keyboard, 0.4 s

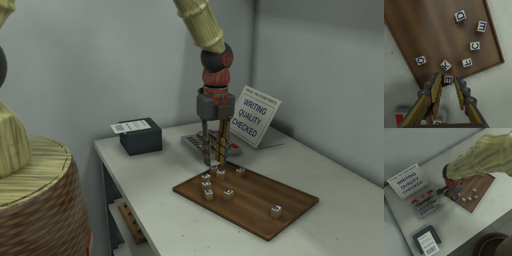R 59 475 978, -1 100 -1, -91 -1 -42, 28. Base. Camera 531, 0 37 93, 100 0 0

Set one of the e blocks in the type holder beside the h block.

> f2 s1
